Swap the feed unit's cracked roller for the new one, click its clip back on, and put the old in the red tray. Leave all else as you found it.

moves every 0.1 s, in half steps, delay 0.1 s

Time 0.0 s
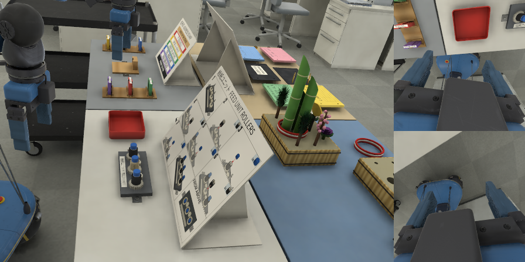C532 R433616412500600500492500400094e361580436 L463604511500600500492500400094e390566536

hold
B501499500
B505497500
R500500500 B509494500
B513491500
L503502497 B518488500
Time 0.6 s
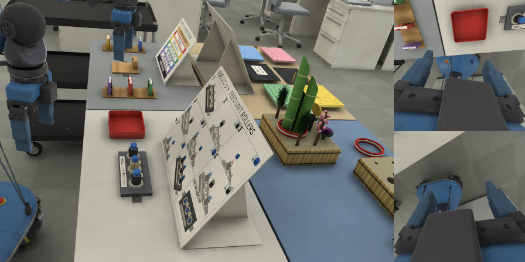C532 R435616410500600500492500400094e363580435 L465603509500600500492500400094e392566535

B522485500
B524483500
B527481500
B529480500
B531479500
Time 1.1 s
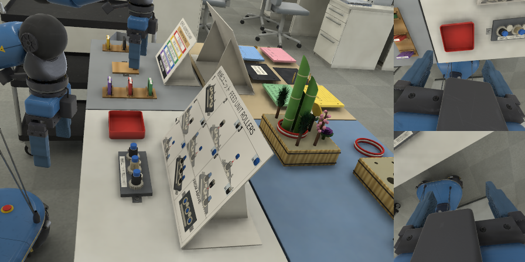C532 R448616400500600500492500400094e374580425 L478603498500600500492500400094e403566525

B532479500
B532478501
B532478501
B531479500
B529481500
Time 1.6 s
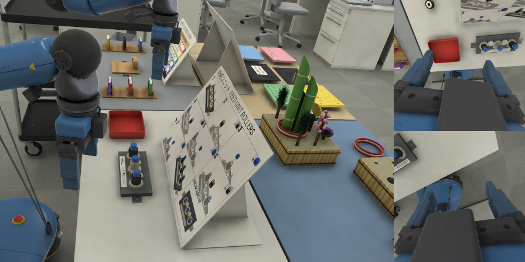C532 R466616386500600500492500400094e391580412 L495604485500600500493500400094e420566512

B527482500
B524483500
B521485500
B517488500
B513491500
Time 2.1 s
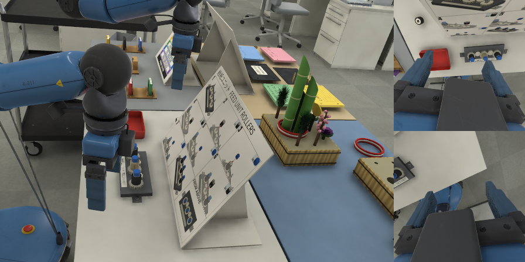C532 R479616376500600500492500400094e405580401 L508604475500600500493500400094e433566501

B509494500
hold
hold
hold
hold
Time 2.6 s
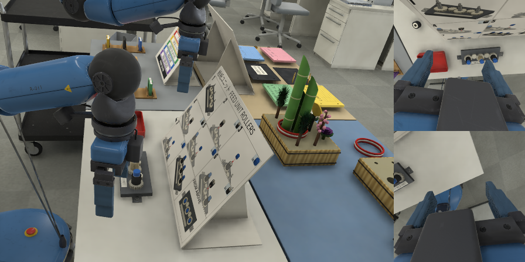C532 R481616374500600500492500400094e409580398 L510604473500600500493500400094e437566498

hold
hold
hold
hold
hold
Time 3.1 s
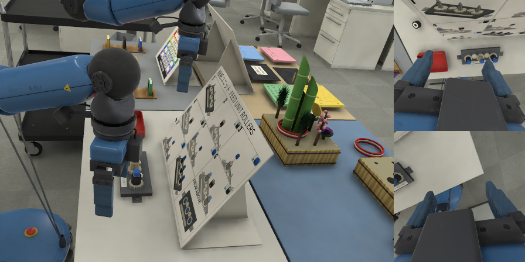C532 R481616374500600500492500400094e409580398 L510604473500600500493500400094e437566498

L497500501500500500460
L492506494500498500460
L483518485500496500460
L470536473500492500460
L458552461500488500462
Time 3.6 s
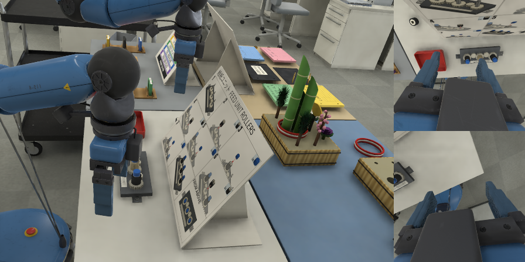C532 R481616374500600500492500400094e409580398 L508607471500600500495500400063e436568498

L450562455500486500500
L446566451500484500500
L445568448500484500500
L445568446498484499500
L445566446498484499500
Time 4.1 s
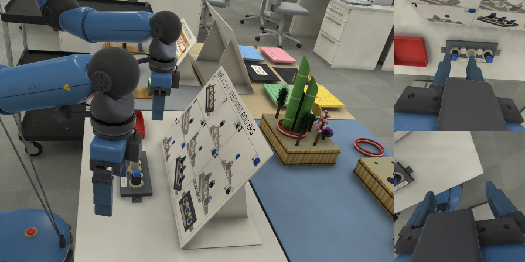C532 R481616374500600500492500400094e409580398 L494625457500600501509501400032e425574495

L447564452500486500500
L458562461500488500500
L473562472498492499500
L487548485498496499500
L496532494
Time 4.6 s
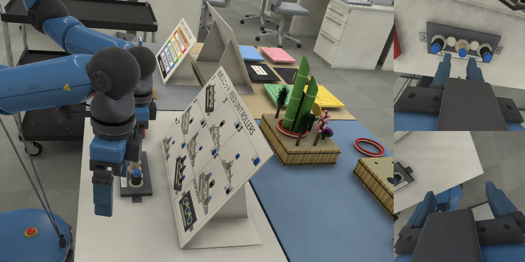C532 R481616374500600500492500400094e409580398 L483642446500600501520501402032e418577492

L501514498
hold
L500500500
hold
L500500500
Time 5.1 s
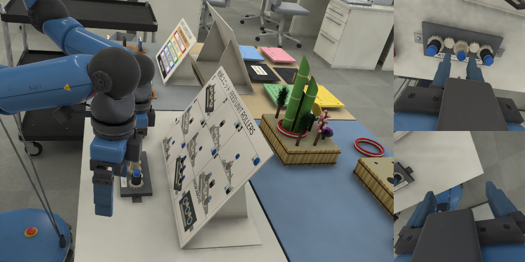C532 R481616374500600500492500400094e409580398 L483645446500600500521500402032e418577492

L503508499
L505518498
L504524495
L502522496
L501512498
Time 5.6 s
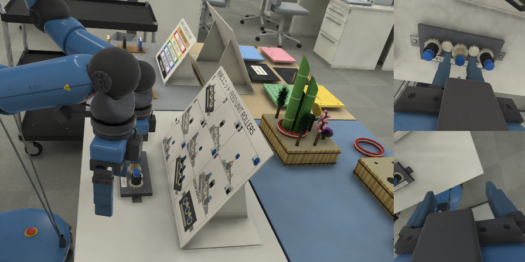C532 R481616374500600500492500400094e409580398 L484650445500600500521500402032e419576491

hold
hold
L500500500500500500468
hold
hold
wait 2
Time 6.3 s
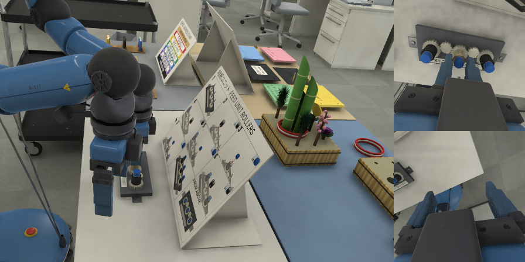C532 R481616374500600500492500400094e409580398 L484651445500600500521500402020e420575490

hold
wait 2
L500488500
L499474502
L491458500
L478452499
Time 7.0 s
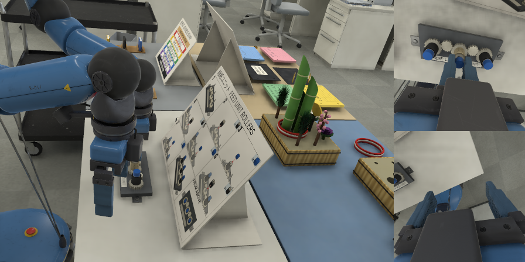C532 R481616374500600500492500400094e409580398 L484647445500600500521500402017e419576491

L455466497
L434488496
L428512493
L435532492
L460556497
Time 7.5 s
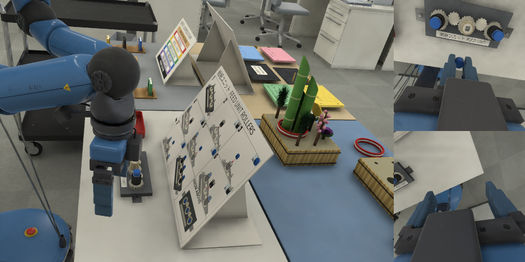C532 R481616374500600500492500400094e409580398 L469643444500600500521500402017e409581495

L484574501
L496568500
L496552498
L498534499
L497520501500500500515
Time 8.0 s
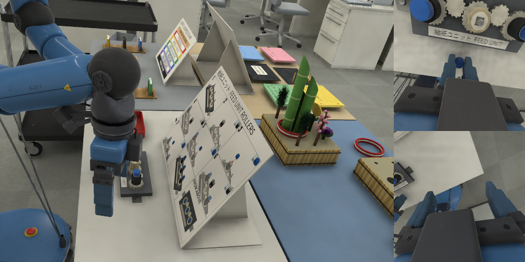C532 R481616374500600500492500400094e409580398 L465660443500600500521501402017e407582495

L497508501
hold
L500500500
hold
hold
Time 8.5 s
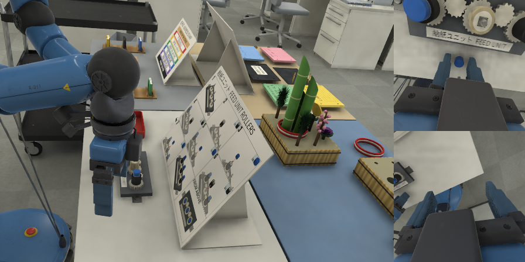C532 R481616374500600500492500400094e409580398 L465662443500600500521501402032e407581495

hold
hold
R499502511500498500460 L500486500
R502506525500498500460 L500468500
R502514549500496500460 L501442503
R500520572500492500500 L504420506
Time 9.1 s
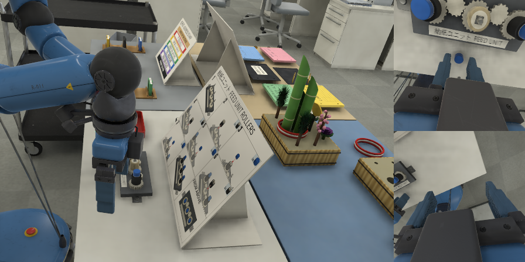C532 R481617378500600500493500400089e408581399 L465657443500600500521501402032e406582495

R500522590500490500461 L508418517
R503524598500490500500 L514432533500500500512
R507528596500488500500 L531462558
R506530593501488498500 L546488578500498500500
R508532594503490499500 L551500590
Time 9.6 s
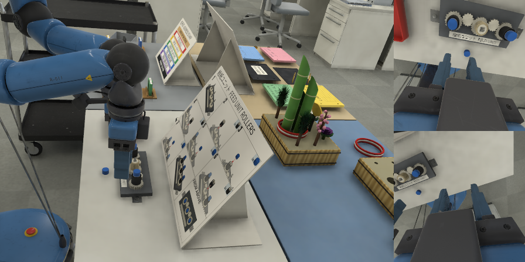C532 R482624403500600500504500400042e405583407 L470640453500600500521500402036e405583500

R509532596502490501500 L551500594502498501500
R508528598500488500500 L549500595
R503528598500488500500 L548500592
R500526595501490498500 L547500594
R501528589503490499500 L549500595500498500500
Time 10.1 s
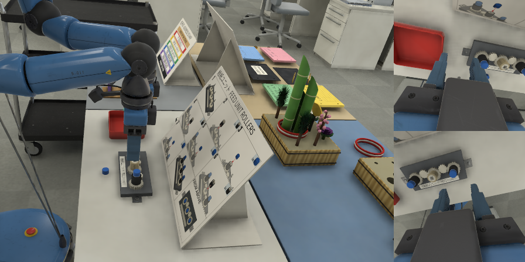C532 R483633430499600500514500401042e406582415 L484640479500600500522500402044e408584507

R502536572502490501500 L550500593
R502544554 L552500588
R499542530501496498500 L562500581503498499500
R498530508501498498500 L571500575
R498516499 L572502564501498498500
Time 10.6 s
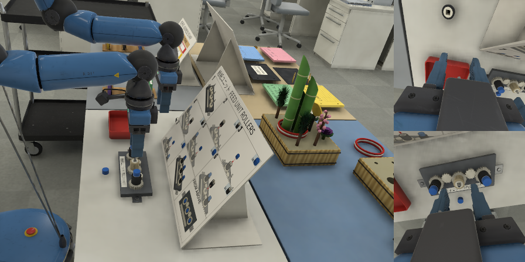C532 R483644445500600500520500402042e408581421 L499641504499600500524500403044e418581513

L566510552
L546532534
L525550518
L508548506
L502534501
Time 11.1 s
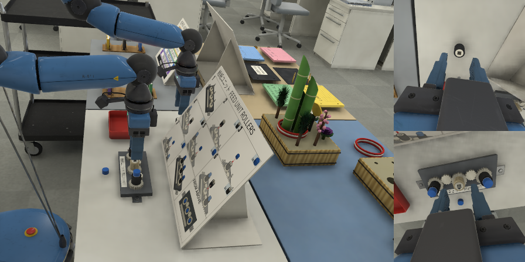C532 R484645445500600500520500402042e408581421 L512649515499600500524500403044e433572516

L498516499
hold
L498500499
hold
R500502500 L500502500
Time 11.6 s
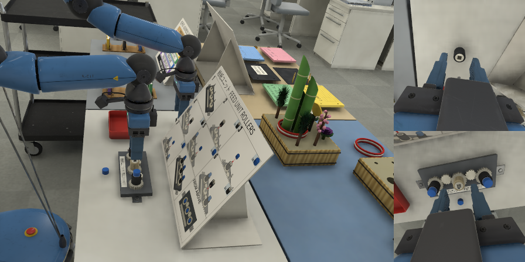C532 R483645445500600500520500402042e408581421 L512652515500600500524500403044e435571516

R500512500 L498508499
R500522500 L499514497
R500538500 L501526498
R500548500 L500534500
R500540500 L499530502
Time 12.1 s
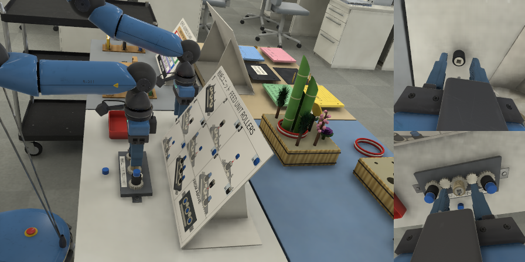C532 R483652445500600500520500402042e408581421 L512657514500600500524500403044e436570516

R500526500 L502520501
R498512499 L500510500
hold
hold
R500498500500500500460 L500500500500500500460
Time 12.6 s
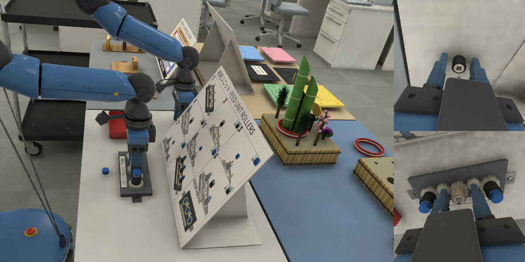C532 R484657445500600500520500402042e409580421 L512661515500600500524500403044e440567516

R500500500500500500460 L500500500500500500460
R500500500500500500460 L500498500500500500460
L500500500500500500461
R499498502500500500469 L500500500
hold
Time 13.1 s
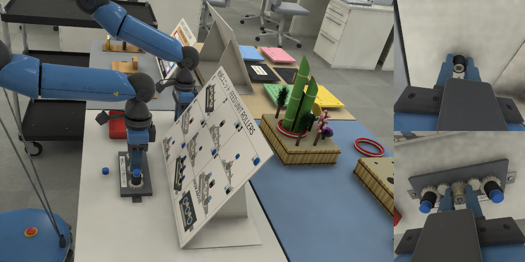C532 R483657445500600500520500402024e409580421 L512661515500600500524500403024e440567516

hold
hold
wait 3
R498486499 L498488499
R496470500 L499472497
R497448501 L497448497
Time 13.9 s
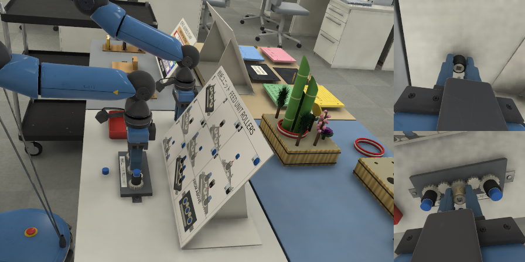C532 R483654445500600500520500402023e409580421 L512659514500600500524500403024e439568516

R499432497 L493428497
R498434481 L483422488
R493452462 L470428475
R490474436 L450454455
R487494413 L435480439501502503500
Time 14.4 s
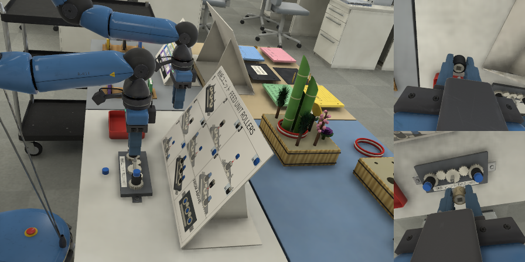C532 R482639439500600500520500402023e406582419 L507641510501600500524500403024e428575515

R491504399 L437494427
R491504395 L447498419
R491502399 L459500411
R491502405 L470500407498502499500
R490502412 L476502403498502499500
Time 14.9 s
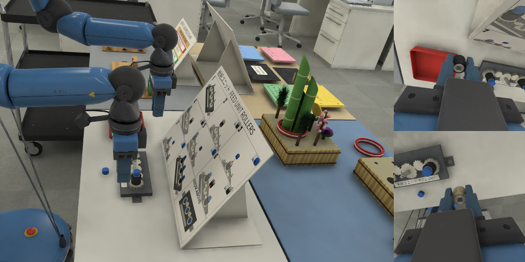C532 R480640412500600501520501402023e401584411 L493639488500600501523501403024e416581509

R486502421 L477504401499502502500
R488502444 L479502398
R493502468 L479500398
R498500486 L477500401498502499500
L477500406
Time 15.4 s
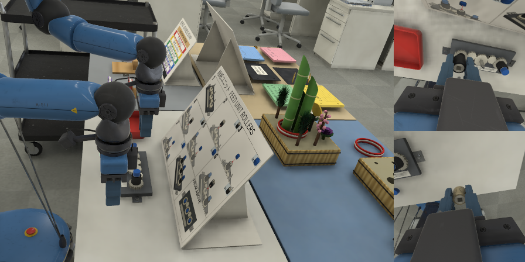C532 R477641396500600500520500402023e399585407 L487640460500600501522501402024e416579500

L481510425
L489520447
L496524470
L500524491
L500514500
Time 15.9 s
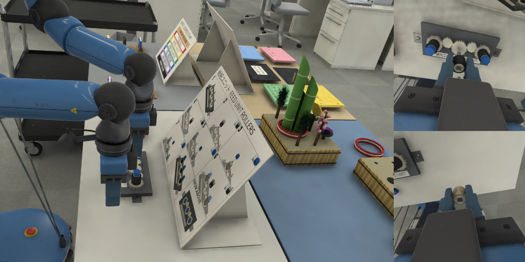C532 R478641396500600500520500402023e399585407 L484645445500600500521500402024e419576491

hold
hold
L500500500
L502504501
L501506503500502500500
